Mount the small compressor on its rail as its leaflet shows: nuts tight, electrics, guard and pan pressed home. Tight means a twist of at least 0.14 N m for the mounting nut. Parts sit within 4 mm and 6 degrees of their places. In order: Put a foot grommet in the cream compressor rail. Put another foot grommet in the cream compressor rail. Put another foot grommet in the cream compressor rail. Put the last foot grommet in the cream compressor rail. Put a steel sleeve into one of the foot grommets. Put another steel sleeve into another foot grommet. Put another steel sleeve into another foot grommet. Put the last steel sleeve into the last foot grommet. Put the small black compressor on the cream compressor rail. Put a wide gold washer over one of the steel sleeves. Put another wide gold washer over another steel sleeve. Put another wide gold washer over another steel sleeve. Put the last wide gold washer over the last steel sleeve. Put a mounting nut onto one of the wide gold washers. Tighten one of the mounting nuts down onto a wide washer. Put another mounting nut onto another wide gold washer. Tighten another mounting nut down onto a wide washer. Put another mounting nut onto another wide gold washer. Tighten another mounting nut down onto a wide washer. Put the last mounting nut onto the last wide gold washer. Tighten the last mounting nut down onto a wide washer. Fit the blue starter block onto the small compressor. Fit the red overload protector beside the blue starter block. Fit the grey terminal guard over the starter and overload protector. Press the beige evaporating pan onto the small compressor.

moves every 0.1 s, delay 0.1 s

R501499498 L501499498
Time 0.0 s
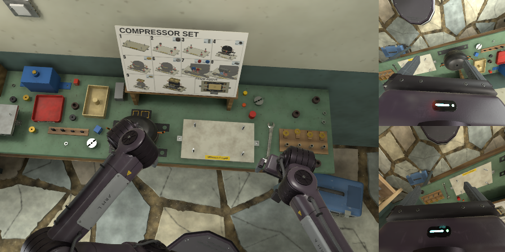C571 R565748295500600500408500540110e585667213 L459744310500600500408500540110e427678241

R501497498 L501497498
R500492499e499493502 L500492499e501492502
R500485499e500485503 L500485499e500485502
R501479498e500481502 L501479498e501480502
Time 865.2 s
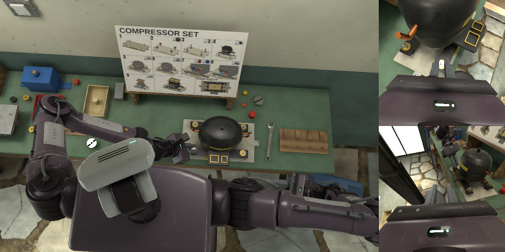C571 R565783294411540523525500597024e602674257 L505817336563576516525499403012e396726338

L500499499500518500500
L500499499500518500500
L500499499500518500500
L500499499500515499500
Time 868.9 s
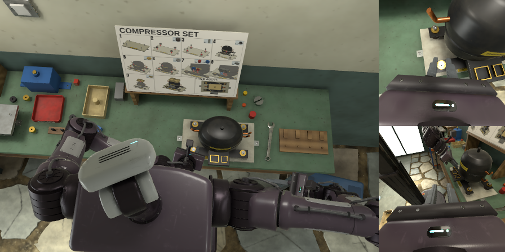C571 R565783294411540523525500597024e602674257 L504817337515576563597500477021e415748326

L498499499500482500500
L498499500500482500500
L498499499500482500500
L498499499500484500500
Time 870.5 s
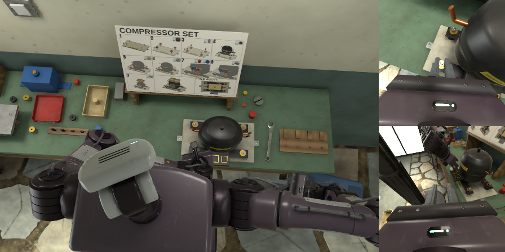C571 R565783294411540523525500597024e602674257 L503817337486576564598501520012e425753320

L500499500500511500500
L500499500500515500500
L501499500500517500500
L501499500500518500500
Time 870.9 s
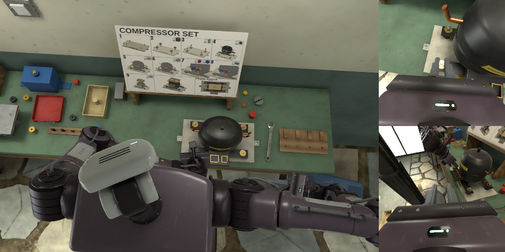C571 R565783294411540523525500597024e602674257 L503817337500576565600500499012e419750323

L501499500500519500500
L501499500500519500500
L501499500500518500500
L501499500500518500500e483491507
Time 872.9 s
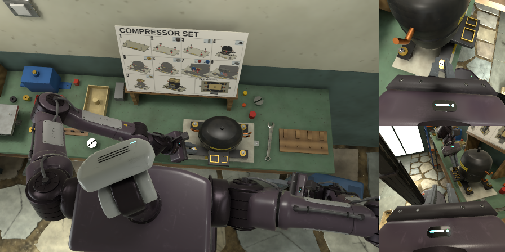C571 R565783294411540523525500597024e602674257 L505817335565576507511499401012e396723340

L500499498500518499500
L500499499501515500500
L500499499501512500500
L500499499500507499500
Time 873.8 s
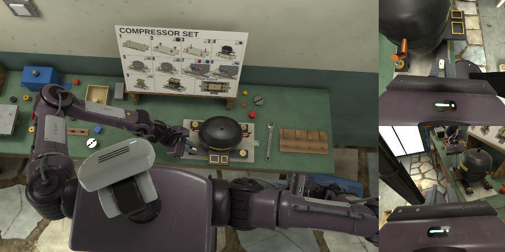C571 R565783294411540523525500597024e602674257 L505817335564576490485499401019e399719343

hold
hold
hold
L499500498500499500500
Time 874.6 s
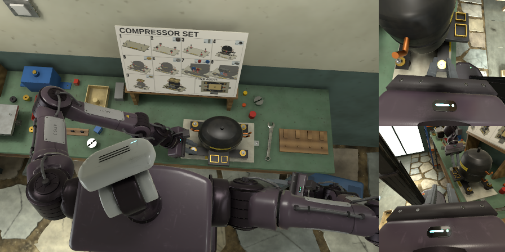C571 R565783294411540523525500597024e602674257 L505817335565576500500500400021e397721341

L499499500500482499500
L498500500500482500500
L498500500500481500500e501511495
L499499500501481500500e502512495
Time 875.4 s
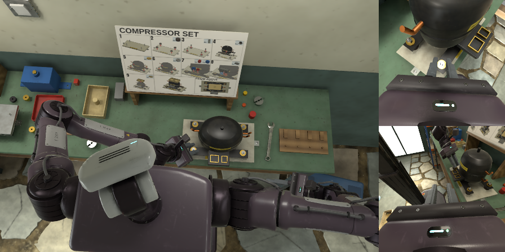C571 R565783294411540523525500597024e602674257 L505817336555576535554500416021e397733335

L498500500501481500500
L498500500500482500500
L498499500500482500500
L499499500501481500500
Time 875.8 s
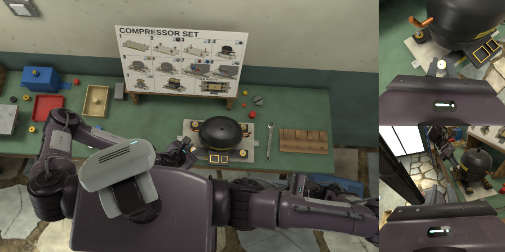C571 R565783294411540523525500597024e602674257 L504817336542576549576500435021e401739331

L498500500501481500500
L498500499500482500500
L498499500500482500500
L498499500501481500500
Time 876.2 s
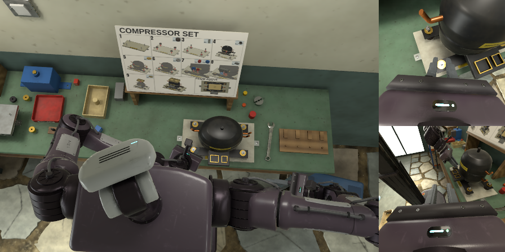C571 R565783294411540523525500597024e602674257 L504817337526576559591500459021e408745329

L498500499501482500500
L498500499500482500500
L498499499500481500500
L498499499500482500500
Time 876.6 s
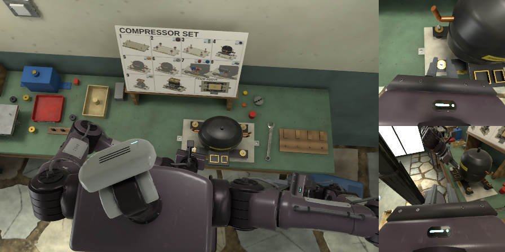C571 R565783294411540523525500597024e602674257 L503817337508576565599500487021e416749325

L498499499501482500500
L498499499501482500500
L498499499500484500500
L499499499500488500500
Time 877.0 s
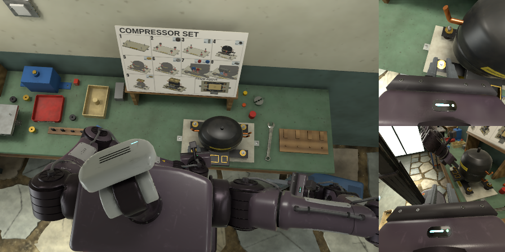C571 R565783294411540523525500597024e602674257 L503817337490576565599500514021e424752321

L499499499500493500500
hold
hold
L499499500500500500479
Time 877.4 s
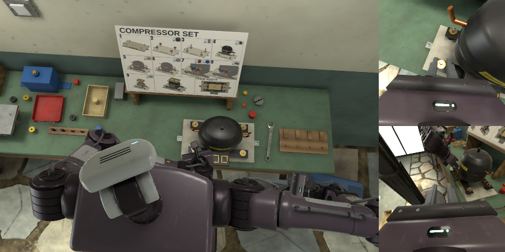C571 R565783294411540523525500597024e602674257 L503817337486576564598500520021e426753320

hold
L499500499
hold
hold
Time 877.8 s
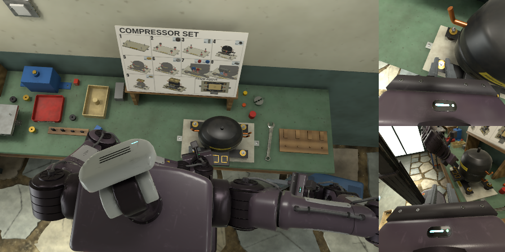C571 R565783294411540523525500597024e602674257 L503817337486576564598501521012e425753320

hold
L500499499500501500500
L500499499500506500500
L501500499500511499500
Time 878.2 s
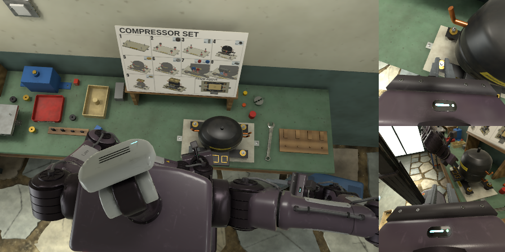C571 R565783294411540523525500597024e602674257 L503817337488576564599501517012e424753321

L501500499500515499500
L501500499500518500500
L501500499500518500500
L501500499500518500500
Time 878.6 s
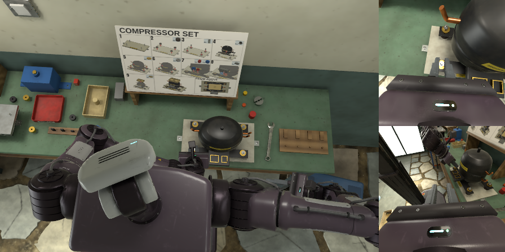C571 R565783294411540523525500597024e602674257 L503817337505576565600500492012e418750324

L501500499500519500500
L501500499500519500500
L501500499500518500500e483492505
L501500499500518500500e483492504
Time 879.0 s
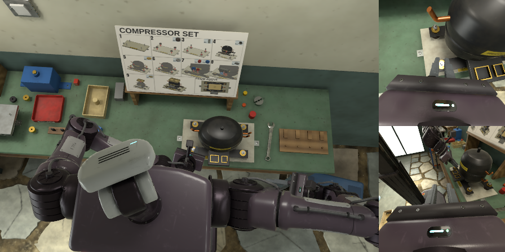C571 R565783294411540523525500597024e602674257 L504817337524576561593500464012e410745328

L501500499500519500500e483490505
L501500499500519500500e483490506
L501500499500518500500e485489506
L501500499500518499500e486488505
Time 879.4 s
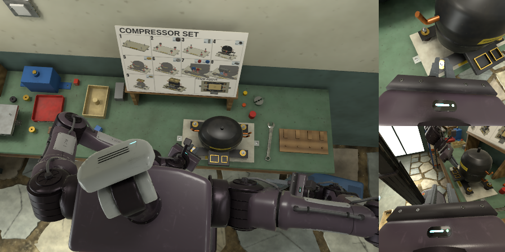C571 R565783294411540523525500597024e602674257 L504817337540576551579500438012e402740331

L501500499500518500500
L501500499500518500500
L500500499500519500500
L500500499500518500500
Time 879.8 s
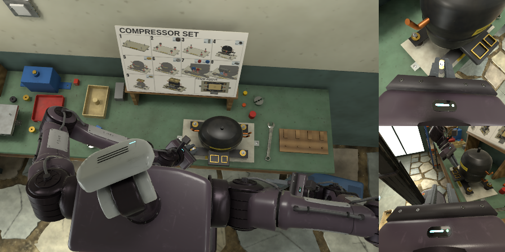C571 R565783294411540523525500597024e602674257 L505817336553576537557500418012e397734334

L500500499500518500500
L500500499500518500500
L500500499500518500500
L500500499500518500500
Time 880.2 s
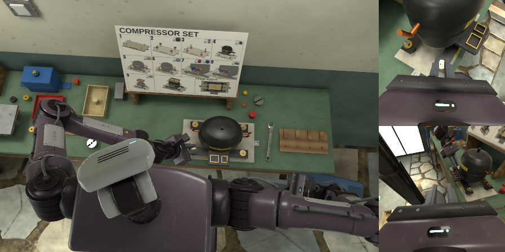C571 R565783294411540523525500597024e602674257 L505817336562576521532500405012e395728337

L500500499500518500500
L500500499500518500500
L500500498500518499500
L500500498500517499500
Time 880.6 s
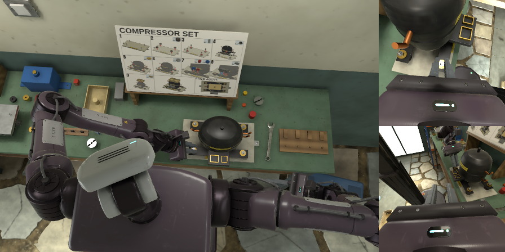C571 R565783294411540523525500597024e602674257 L505817335565576502504499400012e396722340

L500500499501515500500
L500500499501512500500
L500500499500507500500
hold
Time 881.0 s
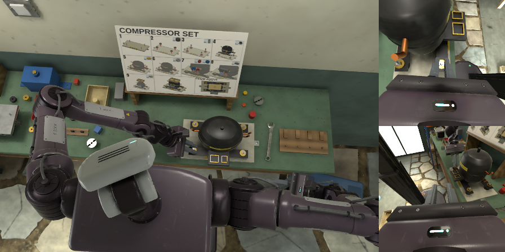C571 R565783294411540523525500597024e602674257 L505817335565576490485499401012e399719342

hold
L500500500501499500515
L500500500501500500509
L500500500500500500500
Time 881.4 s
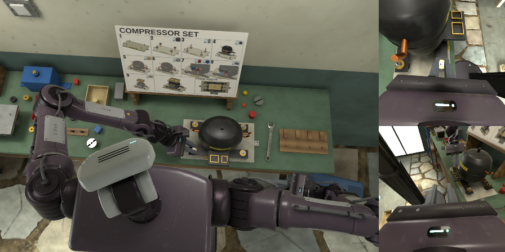C571 R565783294411540523525500597024e602674257 L505817335565576490485500401012e399719342

hold
hold
hold
L498499499500499500500
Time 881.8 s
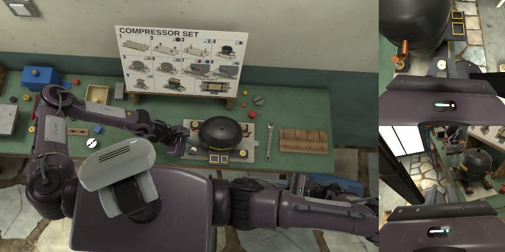C571 R565783294411540523525500597024e602674257 L505817335565576490485499401021e399719342

L498499499500495500500
L499499500501490500500
L499499500501485500500
L499499500500482500500
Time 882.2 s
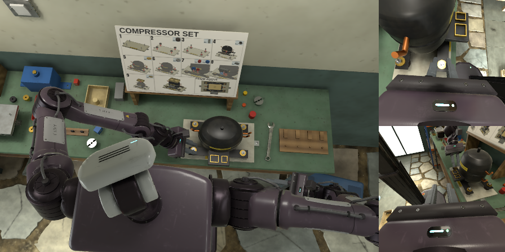C571 R565783294411540523525500597024e602674257 L505817335565576500500500400021e397722341

L499500500500481499500e497511495
L499500501500481499500e498511495
L499499500500482500500e499513493
L499499500501482500500
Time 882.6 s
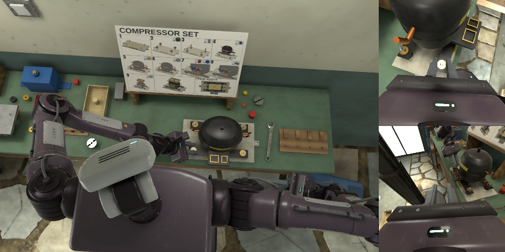C571 R565783294411540523525500597024e602674257 L505817336564576516525499403021e395725339

L499499500501481500500
L499499500500481500500
L499500500500482500500
L498500500500482500500
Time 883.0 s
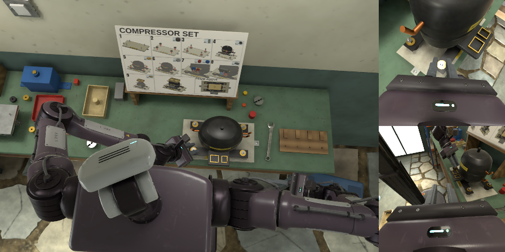C571 R565783294411540523525500597024e602674257 L505817336555576535554500416021e396733334

L498500500501482500500
L499499500501482500500
L498499500500481500500
L498499500500481500500
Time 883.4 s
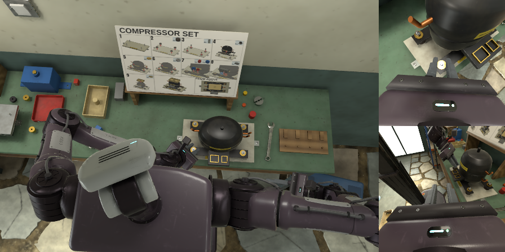C571 R565783294411540523525500597024e602674257 L505817337544576548573500432021e400738332

L498500500501482500500
L498500499501482500500
L498500499500481500500
L498499500500481500500
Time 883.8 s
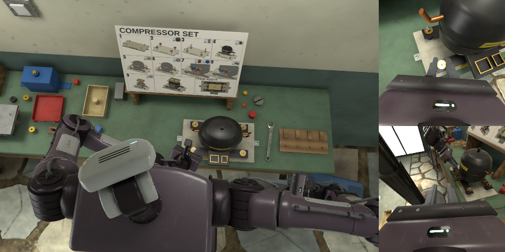C571 R565783294411540523525500597024e602674257 L504817337527576560591500460021e408745328

L498499500501482500500
L498499499500482500500
L498499499500482500500
L498499499500481500500
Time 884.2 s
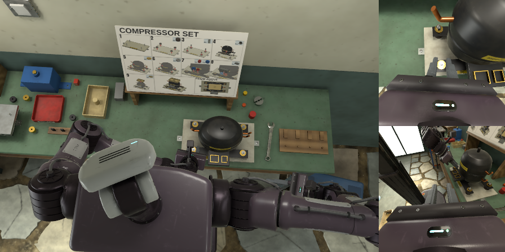C571 R565783294411540523525500597024e602674257 L503817337509576565599500487021e416749325

L498499499500481500500
L498500499501482501500
L498500499501485501500
L498499499500488500500
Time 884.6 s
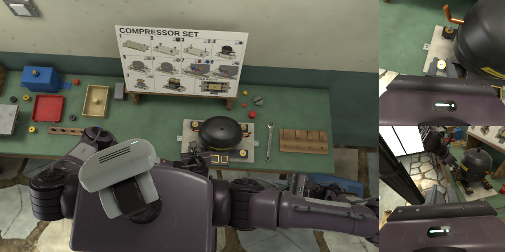C571 R565783294411540523525500597024e602674257 L503817337490575565599501514021e424752321

L498499500500493499500
hold
hold
L499499499500500500479
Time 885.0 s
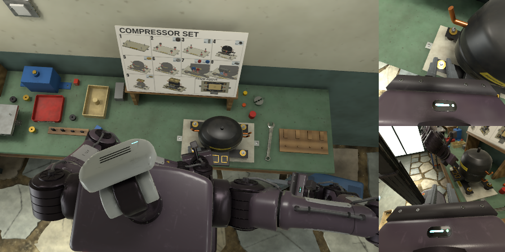C571 R565783294411540523525500597024e602674257 L503817337487576564598500520021e426753320

hold
hold
hold
L500500499500501500500
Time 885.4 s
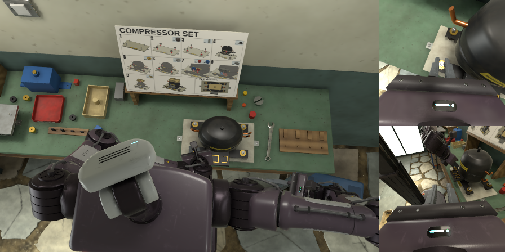C571 R565783294411540523525500597024e602674257 L503817337487576564598500520012e426753320

L500500499500506500500
L501500499500511500500
L501500499500515500500
L501500499500518500500
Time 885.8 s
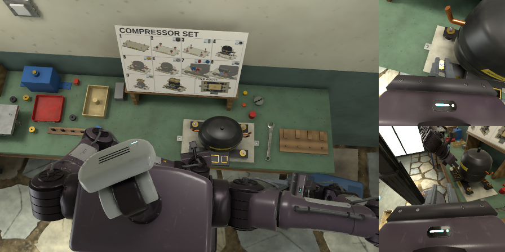C571 R565783294411540523525500597024e602674257 L503817337496576565600500506012e422751322

L501500499500518500500
L501500499500518500500
L501500499500519500500
L501500499500519500500
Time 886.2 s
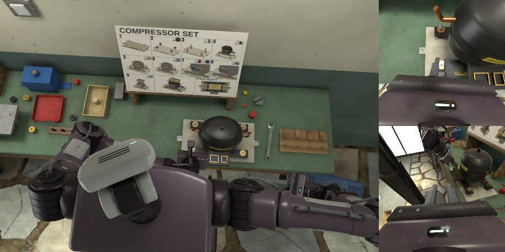C571 R565783294411540523525500597024e602674257 L504817337515576564597500477012e414747327

L501500498500518500500e482492505
L501500498500518500500e482492504
L501500498500519500500e482491505
L501500498500519500500
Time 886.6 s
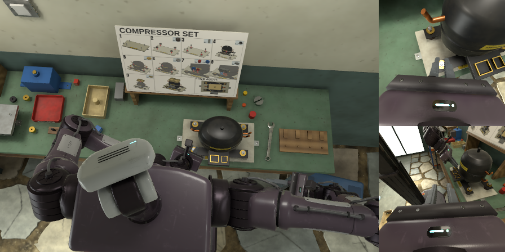C571 R565783294411540523525500597024e602674257 L504817337532576557587500450012e406743329

L500500498500518500500
L500500498500518500500
L500500498500518500500
L500500498500518500500
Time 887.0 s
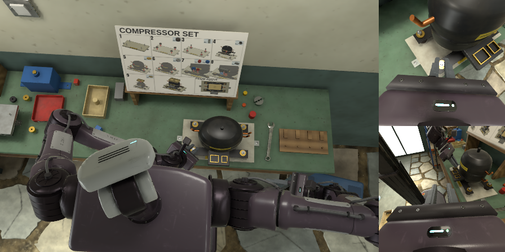C571 R565783294411540523525500597024e602674257 L505817336547576545569500428012e399737332

L500500498500519500500
L500500498500519500500
L500500498500518500500
L500500498500518500500
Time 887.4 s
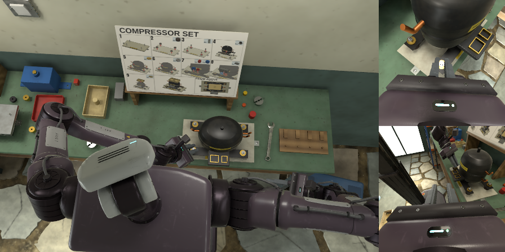C571 R565783294411540523525500597024e602674257 L505817336557576532548500412012e396732335

L500500498500518500500
L500500498500518500500
L500500498500518500500
L500500498500518500500
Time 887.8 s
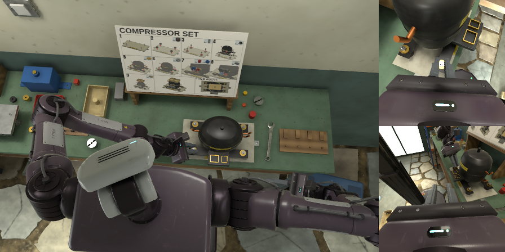C571 R565783294411540523525500597024e602674257 L505817335564576512518500402012e395725339

L499500499500518500500
L499500499500518500500
L499500499500515500500
L499500499500511500500
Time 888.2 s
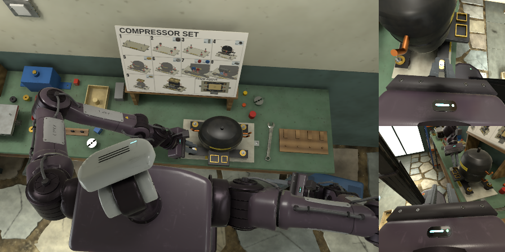C571 R565783294411540523525500597024e602674257 L505817335565575494491499400012e398720342

L499500499500506500500
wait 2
L499500500500500500514
L499500500500500500509
hold
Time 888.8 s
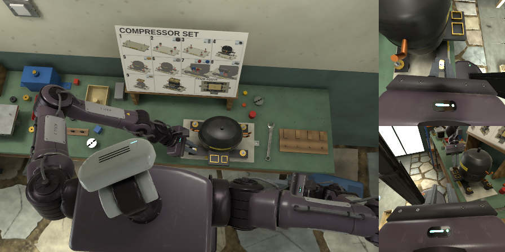C571 R565783294411540523525500597024e602674257 L505817335565575490485499401012e399719342

hold
hold
hold
L500499499501499500500
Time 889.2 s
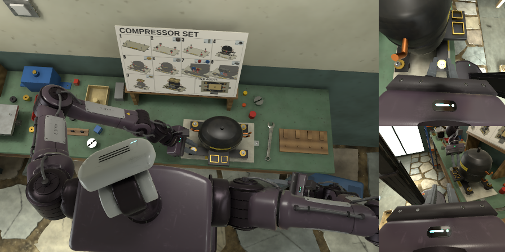C571 R565783294411540523525500597024e602674257 L505817335565576490485499401021e399719342

L500499499501495500500
L499499499500490500500
L499499500500485500500
L499499501500482500500
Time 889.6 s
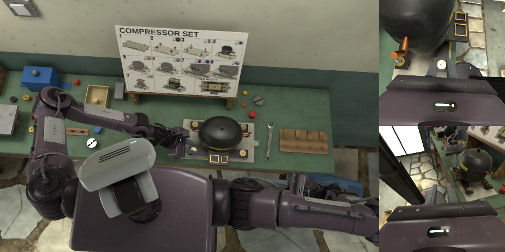C571 R565783294411540523525500597024e602674257 L505817335565576500500500400021e397722341

L499499501500482500500
L499499501500482500500
L499500500501481500500
L499500499501481500500
